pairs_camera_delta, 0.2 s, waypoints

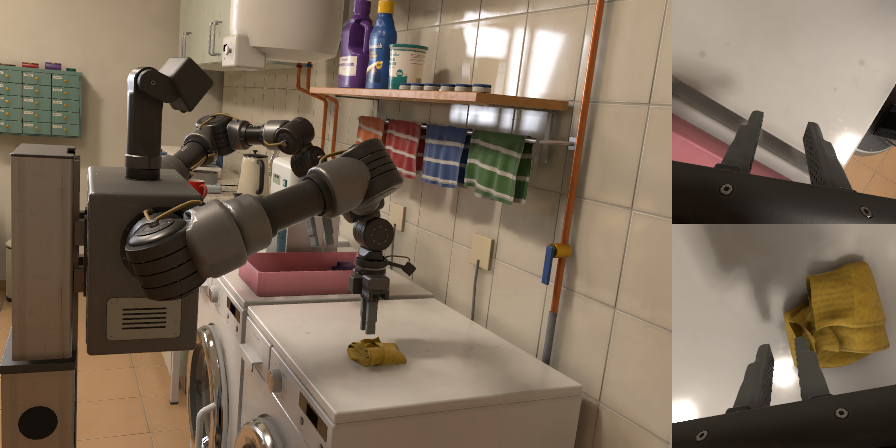R 69 224 1438, -5 99 13, 30 14 -94, 22. L -35 45 1680, 17 98 -10, -75 6 -66, 40. Base. Camera 1375, 8 -98 -18

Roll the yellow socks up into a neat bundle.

R: position x=+0 y=-5 z=+11 rotation rx=+2.4 ry=+0.2 rz=-0.1 | L: position x=+0 y=+0 z=+0 | base forward=+0 left=+0 turn_left=+0.0
